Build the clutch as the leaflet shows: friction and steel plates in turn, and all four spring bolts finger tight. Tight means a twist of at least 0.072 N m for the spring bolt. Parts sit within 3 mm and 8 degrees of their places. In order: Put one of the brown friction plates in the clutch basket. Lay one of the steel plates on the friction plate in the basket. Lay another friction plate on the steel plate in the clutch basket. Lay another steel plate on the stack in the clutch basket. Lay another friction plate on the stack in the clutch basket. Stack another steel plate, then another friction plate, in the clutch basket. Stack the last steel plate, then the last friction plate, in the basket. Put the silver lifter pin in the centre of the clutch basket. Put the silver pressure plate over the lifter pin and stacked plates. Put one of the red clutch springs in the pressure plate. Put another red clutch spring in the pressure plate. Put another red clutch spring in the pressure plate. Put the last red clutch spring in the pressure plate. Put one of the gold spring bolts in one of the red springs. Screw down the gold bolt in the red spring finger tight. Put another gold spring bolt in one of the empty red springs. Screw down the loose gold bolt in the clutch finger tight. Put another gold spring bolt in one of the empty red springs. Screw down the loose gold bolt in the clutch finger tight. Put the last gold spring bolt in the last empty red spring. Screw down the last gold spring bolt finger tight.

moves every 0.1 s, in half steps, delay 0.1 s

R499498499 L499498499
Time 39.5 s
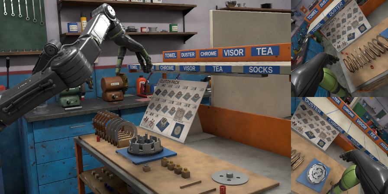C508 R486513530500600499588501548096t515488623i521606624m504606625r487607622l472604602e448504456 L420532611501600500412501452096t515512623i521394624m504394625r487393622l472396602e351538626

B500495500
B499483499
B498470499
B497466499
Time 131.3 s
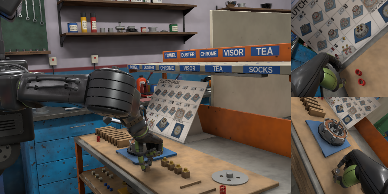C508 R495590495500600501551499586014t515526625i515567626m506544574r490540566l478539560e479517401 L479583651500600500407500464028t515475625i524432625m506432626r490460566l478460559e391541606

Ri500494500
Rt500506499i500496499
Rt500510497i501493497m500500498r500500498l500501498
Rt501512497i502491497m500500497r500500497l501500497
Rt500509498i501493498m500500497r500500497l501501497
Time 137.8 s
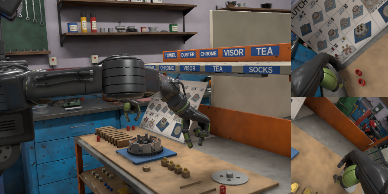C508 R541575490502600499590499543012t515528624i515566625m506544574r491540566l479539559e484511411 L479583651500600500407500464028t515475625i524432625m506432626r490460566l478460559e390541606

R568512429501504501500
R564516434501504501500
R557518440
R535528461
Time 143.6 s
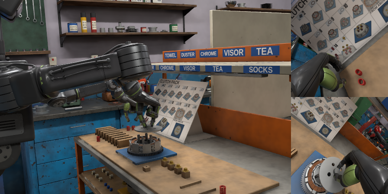C508 R497564535501600500587499548006t515532624i515561626m507545563r490543556l478541551e489503445 L479583651500600500407500464028t515475625i524432625m506432626r490460566l478460559e390541606

R488526508
R497514500
hold
hold
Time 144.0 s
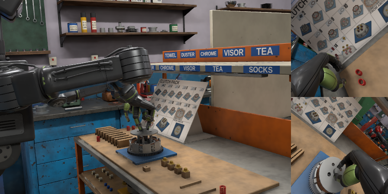C508 R495569538501600500587499549006t515532624i515561626m507545563r490543556l478541551e489505451 L480583651500600500407500464028t515475625i524432625m506432626r490460566l478460559e390541607

R497496497
R499498496
R500504494501500499500
R500510492503502497500
R499512493
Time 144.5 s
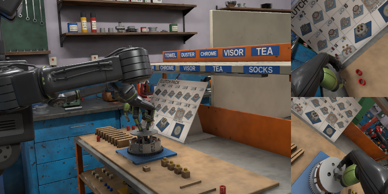C508 R495569538501600500587499549006t515532624i515561626m507545563r490543556l478541551e489505451 L479583651500600500407500464028t515475625i524432625m506432626r490460566l478460559e390541607

R499514496
R499520499
R499524499
R500526497e500510508
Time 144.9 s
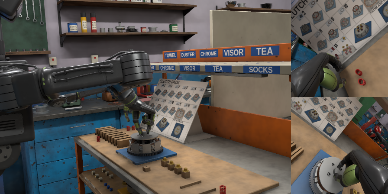C508 R495573537502600501588498548006t515532624i515561626m507545563r490543556l478541551e490508451 L479583651500600500407500464028t515475625i524432625m506432626r490460566l478460559e390541606

R500518497
hold
hold
R497498497
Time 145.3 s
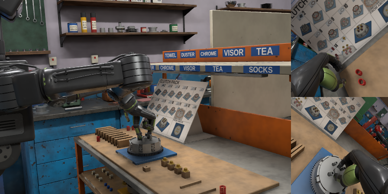C508 R495577537502600501588498548006t515532624i515561626m507545563r490543556l478541551e490509451 L479583651500600500407500464028t515475625i524432625m506432626r490460566l478460559e390541607

hold
Rt502510498i502490497 L499484496500498500500
Rt501500500i500499500 L499464493500496500500
Rt500498500i500502500 L500462483500480500500
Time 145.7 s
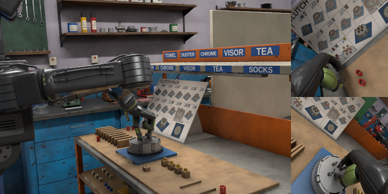C508 R495578537502600501588498548007t515531624i515561626m507545563r490543556l478541551e490510451 L480581651500600500407500463028t515475625i524432625m506432626r490460566l478460559e390541607

R500496497t500496500i500504500 L501484466500454500500
R500484497t500494499i500507499m500500502r500499502l500499501 L502506453501438501500
R500462497t500495500m500498506r500497503l501497503 L504510449501432501500
R506448483500496500500t500498500i499503500m500499504r500499505l501498505 L505514456500440500500
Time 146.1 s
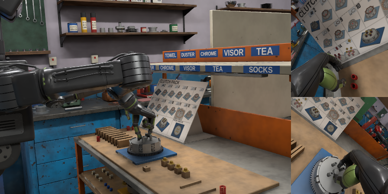C508 R495575537502600501588498548015t515526624i515567625m507545564r490542557l478541551e490509451 L480579644500600500426500432028t515475625i524432625m506432626r490460566l478460559e388543607

R521444458500490500500m499500506r500499504 L504522469500458500500
R535454436500482500500m500500503l500500502e498476416 L500520480500476500500
R544476416499476501500i500499500m500500502r500500502l500500502
R549490406499474501500m500500502r500500502 L499498496500498500500
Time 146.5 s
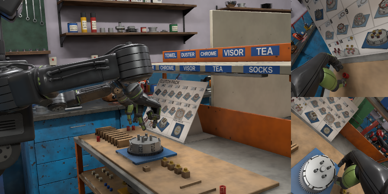C508 R501565527502600501582498557016t515525624i515569626m507544570r490541562l479539556e489503439 L481583639500600500448501415028t515475625i524432625m506432626r490460566l478460559e391546604

R552494404500474500500l500500502
R553494405500474500500m500500502r500500502l500500502e473512399
R552496406499474501500m500500502e468506412
R550494408499472501500m500500502r500500502
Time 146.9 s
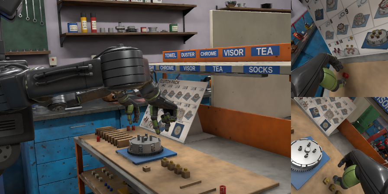C508 R514564504501600501568499573016t515525624i515569626m507543572r490541564l478539559e483506410 L481583638500600500448500414028t515475625i524432625m506432626r490460566l478460559e392546604

R549494406500472500500m500500502
R549494406500472500500r500499501
R549496406499474499500
R550494408499474499500
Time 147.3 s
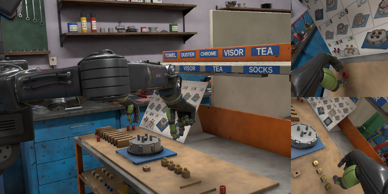C508 R525563483501600501552499586016t515525624i515569626m507543574r490540566l478539559e475510396 L481583638500600500448500415028t515475625i524432625m506432626r490460566l478460559e392546604

R550494408499472501500
R549494409499472501500
R549494409499472499500e497502497
R550492408499472499500
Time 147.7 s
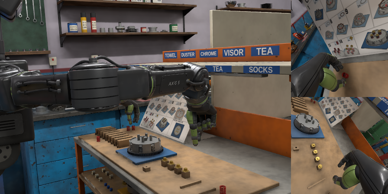C508 R536562465500600501536499593016t515525624i515569626m507543574r490540566l478539559e473512392 L481583638500600500448500415028t515475625i524432625m506432626r490460566l478460559e392546604

R549492409499472499500 L497498500
R539502425500476500500
R528514448500484500500
R515514472499490499500
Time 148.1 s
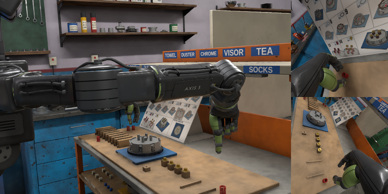C508 R546563447500600501518499598016t515525624i515569626m507543574r490540566l478539559e475513394 L481583638500600500448501415028t515475625i524432625m506432626r490460566l478460559e392546604

R502506490
hold
R497496500
hold
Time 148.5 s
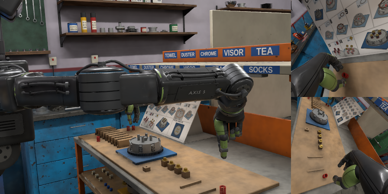C508 R547565444500600501515499599016t515525624i515569626m507543574r490540566l478539559e476514396 L481583638500600500448500415028t515475625i524432625m506432626r490460566l478460559e392546604

hold
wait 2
L497498503
hold
hold
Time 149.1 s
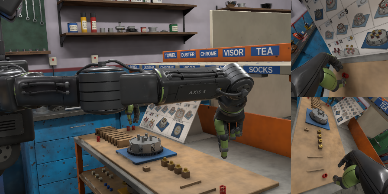C508 R547565444500600500515499599016t515525624i515569626m507543574r490540566l478539559e476514396 L481583638500600500448500414028t515475625i524432625m506432626r490460566l478460559e392546604

hold
L497514503
L494528506499500501500
L496532504
L497528503
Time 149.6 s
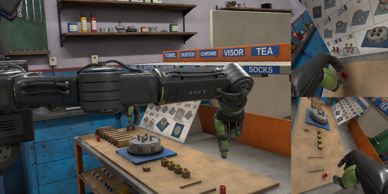C508 R547565444500600501515499599016t515525624i515569626m507543574r490540566l478539559e476514396 L481586639500600500448500415028t515475625i524432625m506432626r490460566l478460559e392547603

L497518500
hold
hold
hold
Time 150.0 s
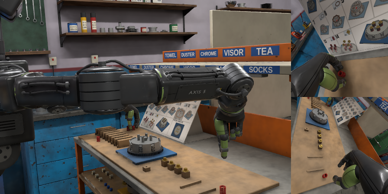C508 R547565444500600501515499599016t515525624i515569626m507543574r490540566l478539559e476514396 L481590639499600500448499415028t515475625i524432625m506432626r490460566l478460559e392549602

Lt500494500i500505500m500506500
hold
Lt500494500i500505500m500506500
Lt500495500i500505500m500506500
Lt500495500i500505500m500506500
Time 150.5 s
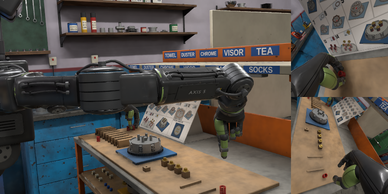C508 R547565444500600500515499599016t515525624i515569626m507543574r490540566l478539559e476514396 L481590639499600500448499415017t515469625i524437625m506438626r490460566l478460559e392549602

Lt500495500i500505500m500506500
Lt500497499i499501499m500502499
Lt500493498i499503499m500502498r500500498l501500499
Lr500500497l501500497
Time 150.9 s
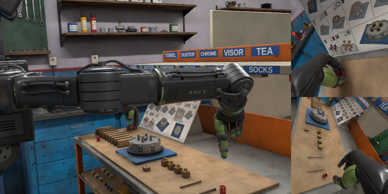C508 R547565444500600501515499599016t515525624i515569626m507543574r490540566l478539559e476514396 L481590639499600500448500415010t515467625i524440626m506442626r490460566l478460559e392549602

Lr500500497
Lt501494498m500503499r500500497l500500498
Lr500500497l500500498
Rt500496501i501505501m499500504
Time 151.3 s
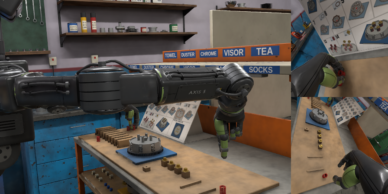C508 R547565444500600500515499599016t515525624i515569626m507543574r490540566l478539559e476514396 L481590639499600500448500415010t515466625i524440626m507442625r490460563l479460556e392549602

Rt500485502i500518502m499504521 Lr500499498l500499498
Rt500473501i505529500m498525542
Rt500469498i505526498m499549544
Rt500478497i506519497m499556526
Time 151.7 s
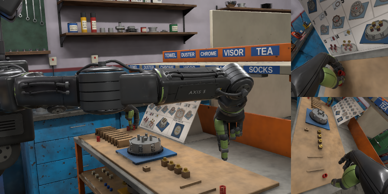C508 R547565444500600500515499599043t515510626i516587628m505549599r490540566l478539559e476514396 L481590639499600500448500415010t515466624i524440626m507442626r490459560l478459554e392549602

Ri505509498m502534506
Rm502517499
Lr500499499
R496494501t500505501i500494501m501492500 L497494500
